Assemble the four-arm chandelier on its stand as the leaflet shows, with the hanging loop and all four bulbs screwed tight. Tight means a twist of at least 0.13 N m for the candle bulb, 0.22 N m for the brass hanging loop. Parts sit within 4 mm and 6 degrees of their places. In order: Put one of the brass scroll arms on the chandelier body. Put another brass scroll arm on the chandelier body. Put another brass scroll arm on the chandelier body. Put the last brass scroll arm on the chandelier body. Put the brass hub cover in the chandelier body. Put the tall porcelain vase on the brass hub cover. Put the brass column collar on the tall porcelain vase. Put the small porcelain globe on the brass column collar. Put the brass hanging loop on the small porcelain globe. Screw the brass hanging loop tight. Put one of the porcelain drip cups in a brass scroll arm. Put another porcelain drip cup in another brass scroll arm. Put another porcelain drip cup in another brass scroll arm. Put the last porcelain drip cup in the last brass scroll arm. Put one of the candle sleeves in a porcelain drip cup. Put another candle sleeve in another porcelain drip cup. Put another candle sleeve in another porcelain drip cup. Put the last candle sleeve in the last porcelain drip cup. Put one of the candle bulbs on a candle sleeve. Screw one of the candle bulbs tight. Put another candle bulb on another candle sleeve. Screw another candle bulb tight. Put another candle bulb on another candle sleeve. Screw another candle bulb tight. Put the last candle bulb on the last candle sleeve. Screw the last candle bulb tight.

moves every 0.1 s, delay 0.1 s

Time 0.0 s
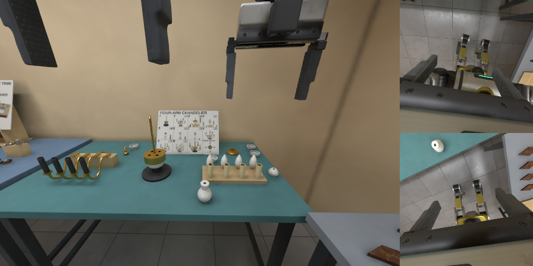C520 R528506313500600500599500483110e572485266 L477496283500600500599500483110e417475263 E510520

hold
E503508
E509523
E514536
E513533
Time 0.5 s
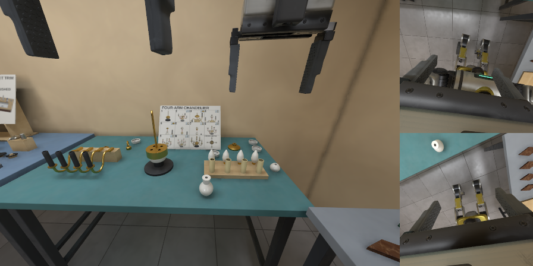C523 R530505312500600500598500481110e573483265 L478494284500600500598500481110e417474265 E511523

hold
hold
hold
hold
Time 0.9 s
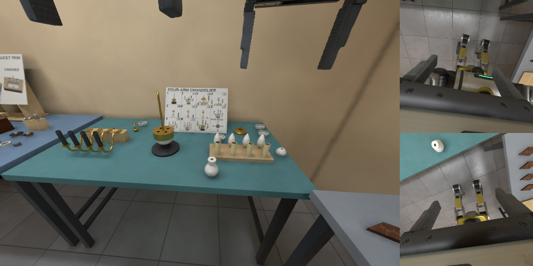C529 R533503312500600500597500477110e575481263 L480492285500600500597500477110e419472268 E513528

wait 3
R500497500 L500497500
R500491500e500491500 L500491500e500491500
R500483500e501482500 L500483500e500482500
R500477500e499478500 L500477500e500478500
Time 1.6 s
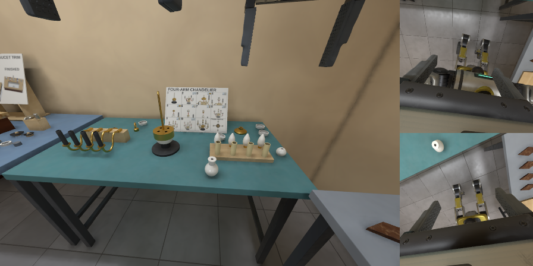C529 R533502312500600500597500477110e574481263 L480492285500600500597500477110e419472268 E513529

R500474500e496478500 L500474500e502478499
R500477500e498479500 L500477500e502479500
R500480500e500480500 L500481500e500480501
R500482500e501481500 L500482500e499481501
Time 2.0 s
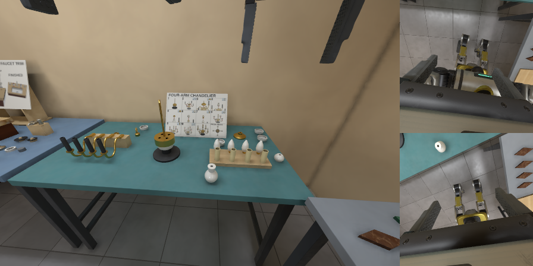C529 R533501312500600500597500477110e573481263 L480490285500600500597500477110e420472268 E513529

R500486500e504482500 L500485500e498481500
R500493500e504489500 L500493500e497488500
hold
hold
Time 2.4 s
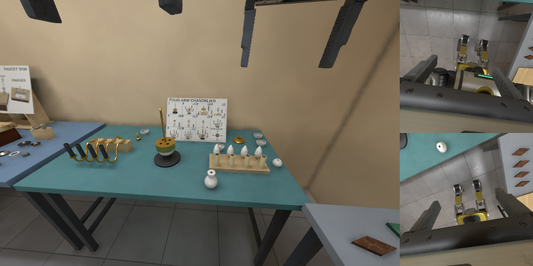C529 R533503312500600500597500477110e575481263 L480492285500600500597500477110e419472268 E513529

hold
hold
R509504496501503500500e510497492
R520510493502506499500e521495482
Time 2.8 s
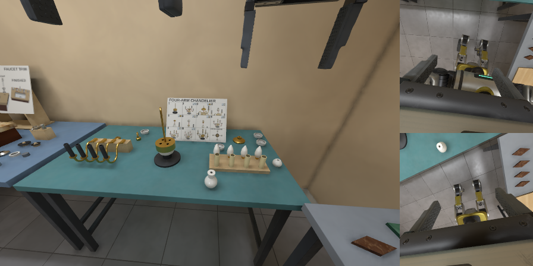C529 R533503312500600500597500477110e575481263 L480492285500600500597500477110e419472268 E513529

R533516489503509498500e530494472
R542521485503512498500e538498469
R547523483503513499500e543506469
R548524483504513499500e542512470
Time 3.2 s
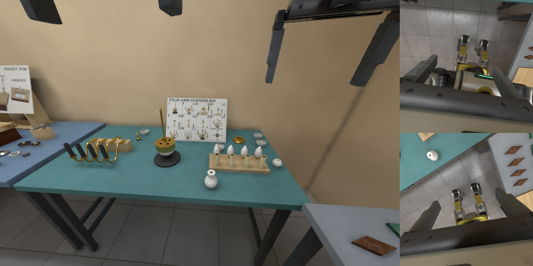C529 R547510307503600504593499464110e588480252 L480492285500600500597500477110e419472268 E513529

R548524483504514498500e539515469
R548524483504514498500e536518469
R548524483504513498500e535525471
R549524483504513499500
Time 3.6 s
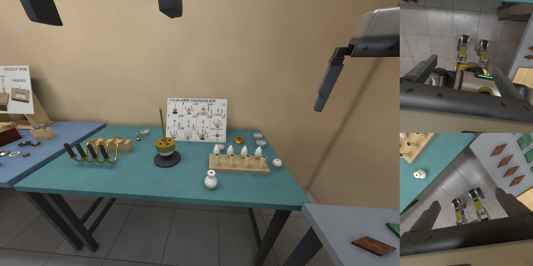C529 R568521299506599509584500446110e605487238 L480492285500600500597500477110e419472268 E513529

R549524483504514499500
R548524483504514499500
R544523483504513499500
R540520485504511499500e516530473
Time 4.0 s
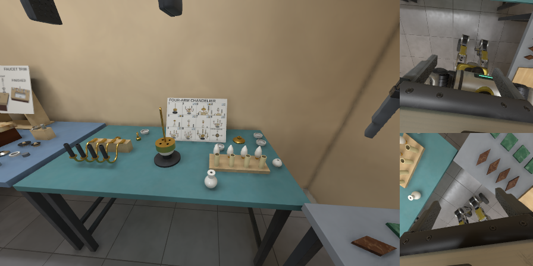C529 R590532292510598514571503429110e619501225 L480492285500600500597500477110e419472268 E513529

R530515490503508499500
R519509494502505500500
R509504497500503500500
hold
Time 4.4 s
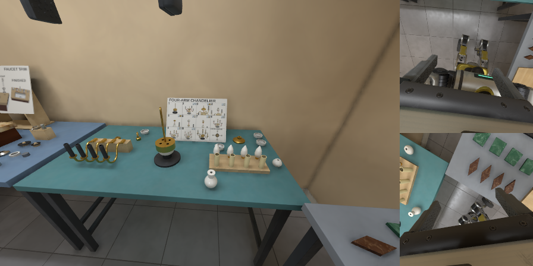C529 R603538287512598518561507421110e625512216 L480492285500600500597500477110e419472268 E513529

hold
hold
B500500501
B500500507
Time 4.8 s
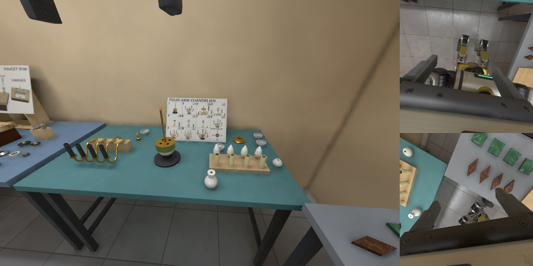C529 R604538287513598517560507420110e625512216 L480492285500600500597500477110e419472268 E513529

B499500518
R500500500 B499500532
R499500500 B499500545
L499500500 B499500555
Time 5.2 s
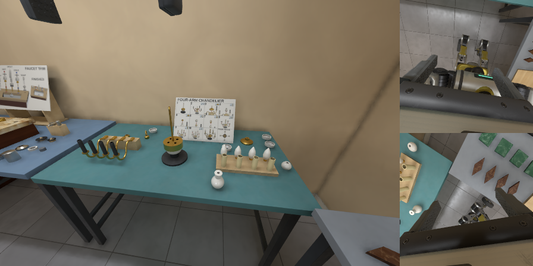C529 R604539287513598517560507420110e625512214 L480492285500600500597500477110e420472269 E513529

R499500501 B498500563
B498500568
B498500572
B498500573
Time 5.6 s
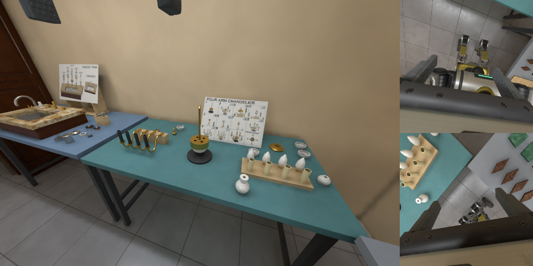C529 R604539287513598517560506420110e625512213 L480492285500600500597500477110e420472270 E513529

B498500572
B498500567
R500500500 B498500561
B498500552
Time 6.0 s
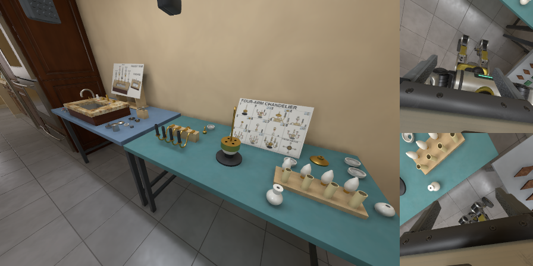C529 R604539287513598517560506420110e625512213 L480492285500600500597500477110e420472270 E513529

B499500541
B499500529
R501500499 L501500500 B499500516
R501500498 L501500500 B502500507
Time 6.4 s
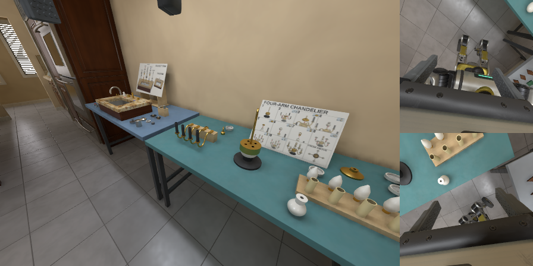C529 R604539287513598517560506420110e625512216 L480492285500600500597500477110e419472268 E513529

R501500499 B508500511
B517500524
B527500537
R499501502 B535501549
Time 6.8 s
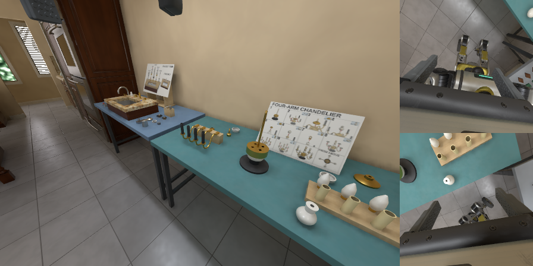C529 R604538287513598518560507420110e624512213 L480492285500600501597500477110e419472268 E513529

B542502559
R499500502 L499500501 B547503566
B550504570
L499500500 B552504573
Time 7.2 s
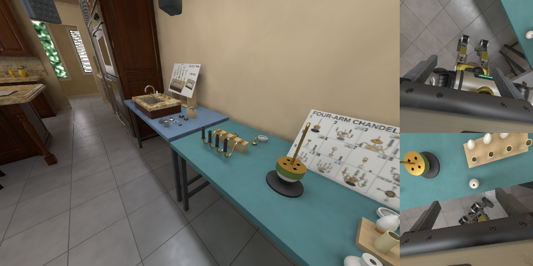C529 R604539287512598517560507420110e624512210 L480492285500600500597500477110e419472267 E513529

B552503573
B549503570
B545503564
B540503557
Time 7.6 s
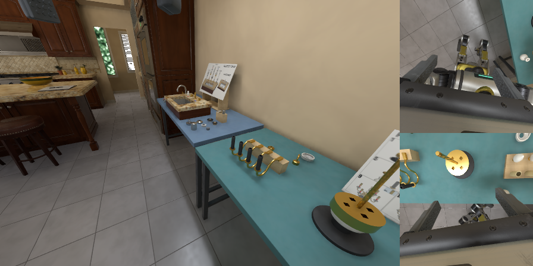C529 R604539287512598517560506420110e624512211 L480492285500600500597500477110e419472267 E513529

B533502547
B525501536
R500499498 B516500523
L501500499 B507500509
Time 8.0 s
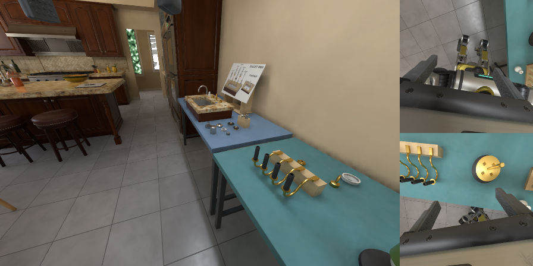C529 R604539287513598517560506420110e624512214 L480492285500600500597500477110e419472267 E513529

R501500497501500500500 B502500497
B502500487
B505500478
B508499470
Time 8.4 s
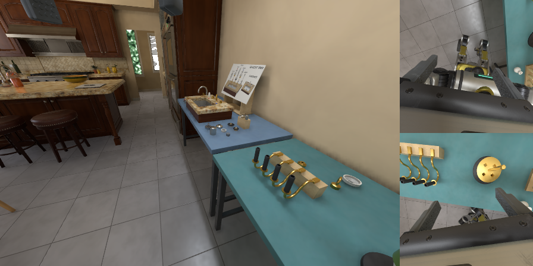C529 R604539286513598518560507420110e625512217 L480492285500600500597500477110e418472267 E513529

B511499461
R501500499 B513500453
L501500500 B514500445
B516499439
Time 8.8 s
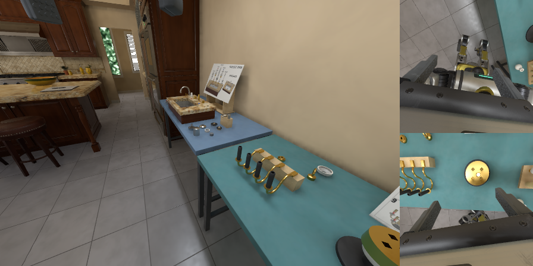C529 R604539286513598518560507420110e625512218 L480492285500600500597500477110e418472266 E513529

B517499433
B518499429
B519498425
B520498422
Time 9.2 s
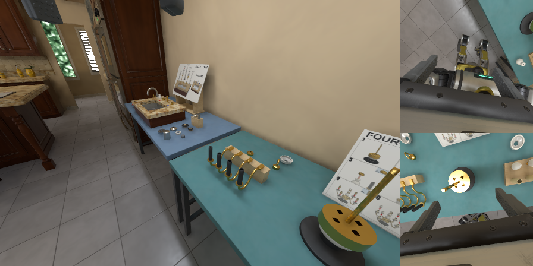C529 R604539286513598518560507420110e625513218 L480492285500600500597500477110e417472265 E513529

R501500500 B520499421
B520499421
B520498421
B519498423
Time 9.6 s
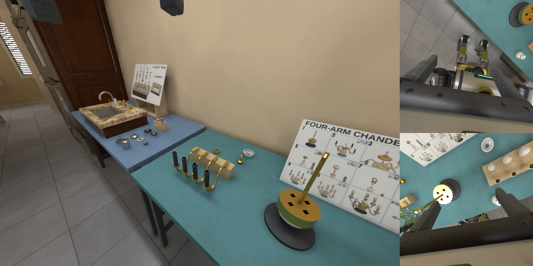C529 R604538286513598518560507420110e625513218 L480492285500600500597500477110e417472265 E513529

B519499426
B518499430
B516499435
B515499441
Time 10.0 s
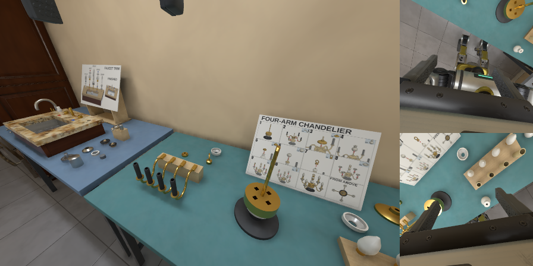C529 R604538286513598518560507420110e625513218 L480492285500600500597500477110e418472265 E513529

B513500448
B511500456
R499500500 B509500464
B507499472
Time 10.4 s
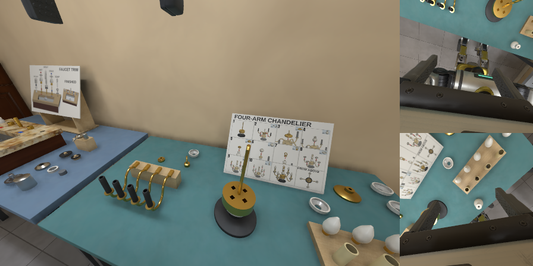C529 R604538286513598518560507420110e625513217 L480492285500600500597500477110e418472266 E513529

B505500481
R500500501 B502500491
R499500501 L498500500
hold
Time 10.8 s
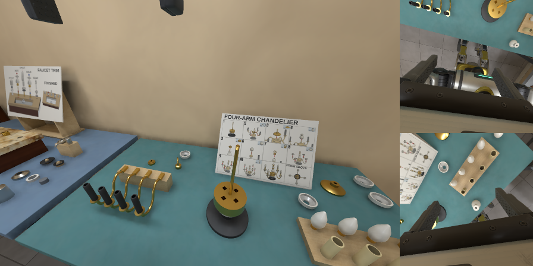C529 R604539287513598518560507420110e625512216 L480492285500600500597500477110e419472268 E513529

hold
hold
L498509506501500500460
L496520513501500500460e489510513
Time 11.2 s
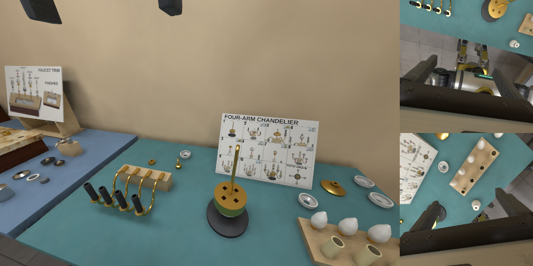C529 R604539287513598518560507420110e625512216 L480492285500600501597500477110e419472268 E513529

L493532522502500499460e484517520
L491541528503500499473e480521519
L490545530503500499500e480521516
L490546530503500499500e482520514
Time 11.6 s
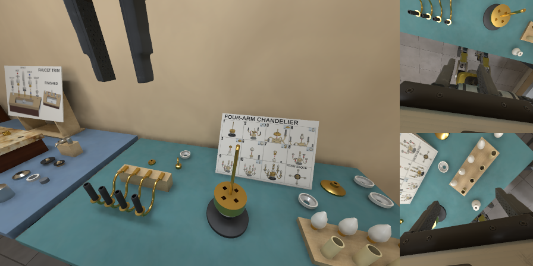C529 R604539286513598518560507420110e625512216 L476508295501600504597500477045e412479275 E513529

L490547531503500499500e483521513
L490547531504500499500e485522513
L490547531504500499500e487521512
L490547531503500499500e488521511
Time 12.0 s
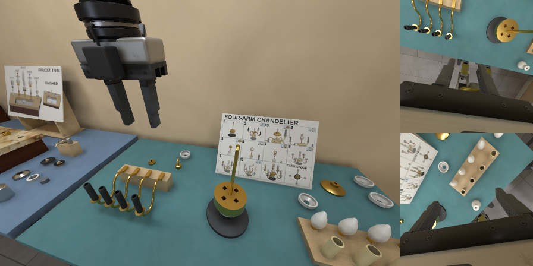C529 R604539286513598518560507420110e625512216 L472529309502600509597500477045e405488281 E513529

L490547531503501499500e490521511
L490547531504500499500
L490546530504500500500
L490546530503500500500
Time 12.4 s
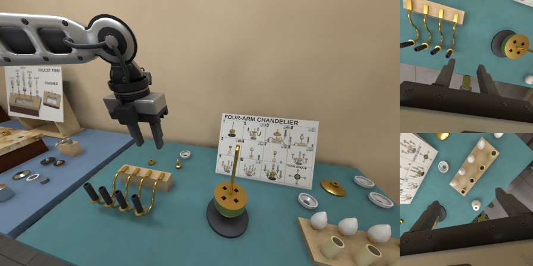C529 R604539287513598518560507420110e625512216 L468550323503599514597500477045e400498286 E513529

L490547531503500499500e496519510
L490547532504500499500
L490546532504500499500e497526512
L490546531504500499500
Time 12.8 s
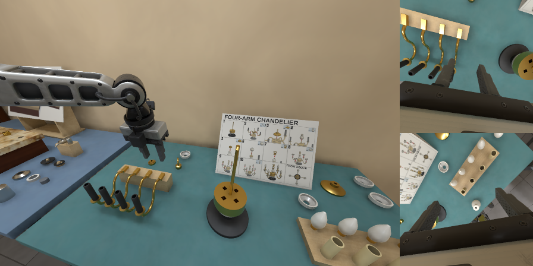C529 R604539287513598518560507420110e625512216 L463571337504598518597500476045e398507291 E513529

L490544529504500499500
L491539527503500499500e501523510
L494529521503500499500e501520508
L496518513
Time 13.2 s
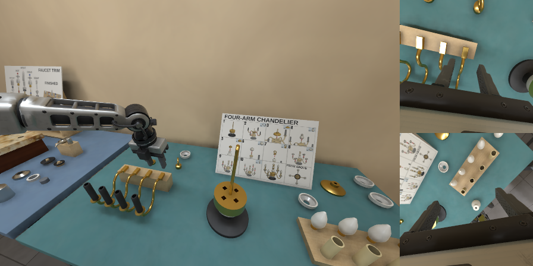C529 R604539286513598518560507420110e625512216 L459590349506597522597500476045e398518296 E513529

L498507506
L499502502
L500500501
hold
E499503
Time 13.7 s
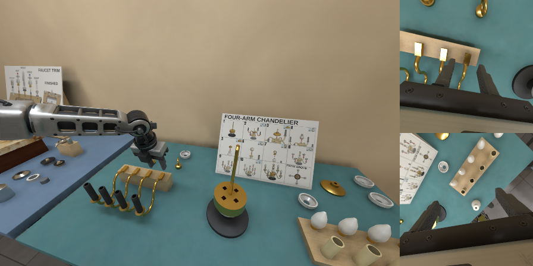C529 R604539287513598518560507420110e625512216 L458593351506597523597500476045e399521298 E513529

E487518
E467543
E451563
E450564
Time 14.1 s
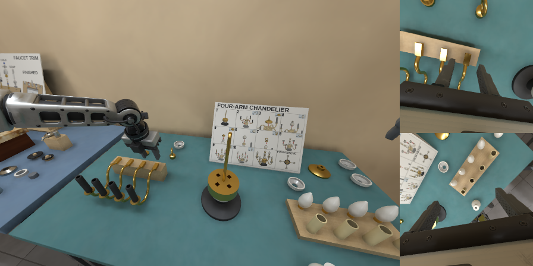C535 R599536295511598519566507425110e625510227 L449590348504597524599500484045e393518290 E509535

E465545
hold
hold
hold
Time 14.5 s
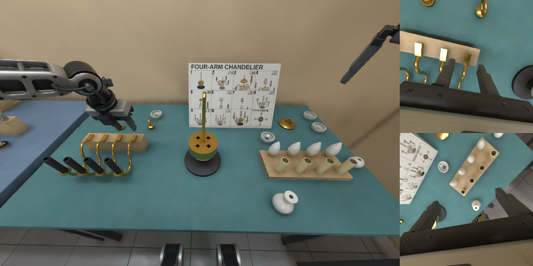C546 R588532311508598520577507436110e624506247 L431586341501597524600500499045e385514275 E500546

hold
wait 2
L501508500500500500488
L501517500
L501524500
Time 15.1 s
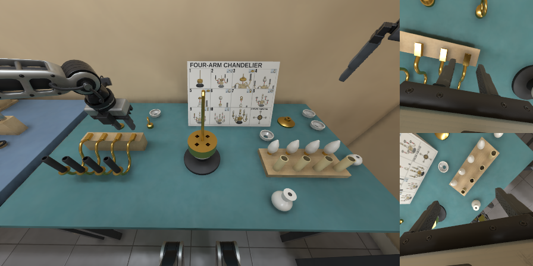C546 R587532312508598520577507437110e624506248 L431588341500597524600500499033e385514275 E500546

L502526500
L502522500
L501516500
L500508499
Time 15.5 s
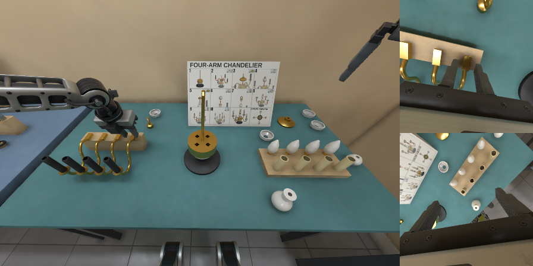C546 R587532312508598520577507437110e624506248 L432598341501597524600500499033e386518278 E500546

hold
L500500500500499501500
L500500500500499501467
L500500500500500500500
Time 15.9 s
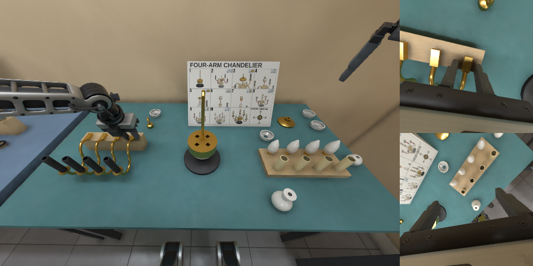C546 R587532312508598520577507437110e624506248 L432600341500597524600500499033e387519279 E500546

L500500500
hold
hold
hold
L500491500
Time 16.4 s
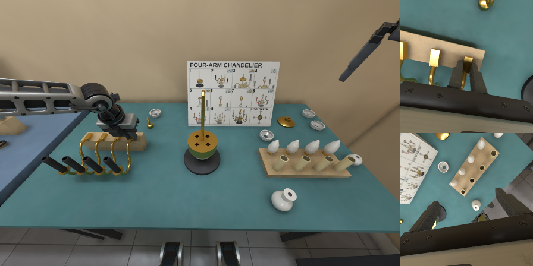C546 R587532312508598520577507437110e624506248 L432600341500597524600500500015e387519279 E500546

L500480499
L501470498
L503467496
L510465486499497500500e498484492
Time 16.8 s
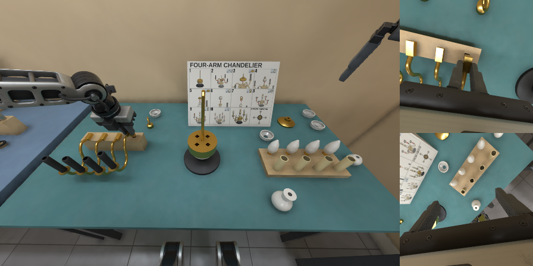C546 R587532312508598520577507437110e624506248 L432591340500597525600500499015e386517277 E500546

L518464474499494500500e500481492
L526468466500491500500
L531475462499490499500
L536479464499489499500
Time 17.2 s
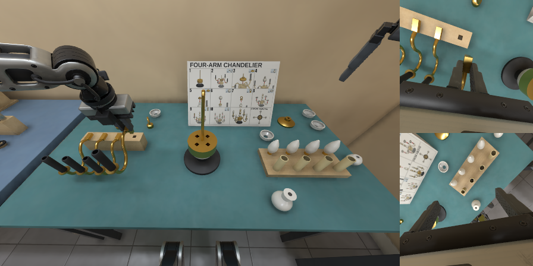C546 R587532312508598520577507437110e624506248 L441576328498597525600500510015e385510273 E500546

L540481467499488500500
L545483471498487500500e531473521
L549485475498487499500e540472524
L552488482499487499500e548476526
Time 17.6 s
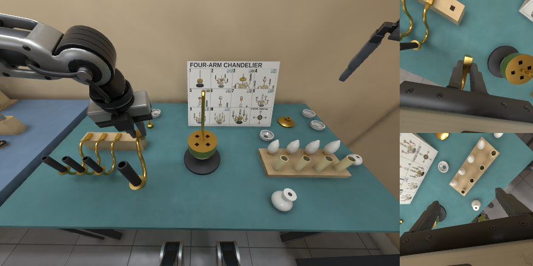C546 R587532312508598520577507437110e624506248 L459568315494597523596500528015e394500279 E500546

L554492488499486499500e554480526
L556495495499486499500e558486525
L557498500499487499500e560492522
L557502504499487499500e560498518
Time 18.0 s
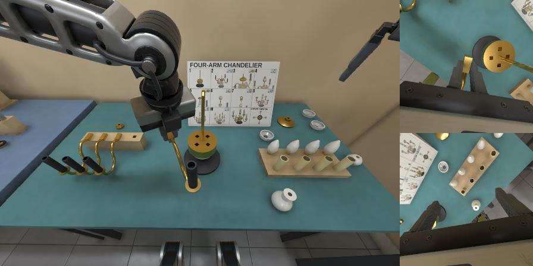C546 R587532312508598520577507437110e624506248 L483565310489597520588500548015e417491290 E500546

L555506507499487499500e558503514
L548510510499488499500
L538515512499489499500
L523521516500492499500
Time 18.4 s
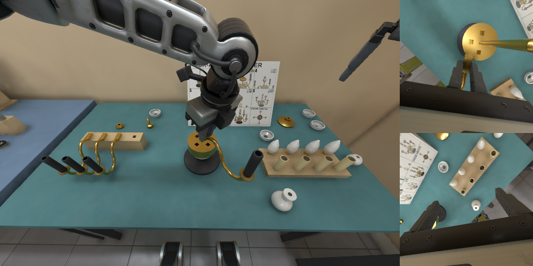C546 R587532312508598520577507437110e624506248 L505568314486598516577501564015e442492296 E500546

L510524518500495499500
L501522516500497499500
L496516511
L497508506
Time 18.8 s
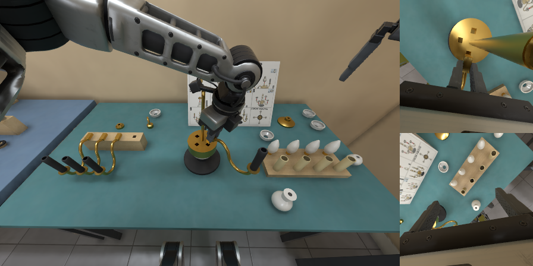C546 R587532312508598520577507437110e624506248 L509577320485598515572501570015e450499300 E500546

hold
L500500500
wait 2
L500502500499499499500
L501504500
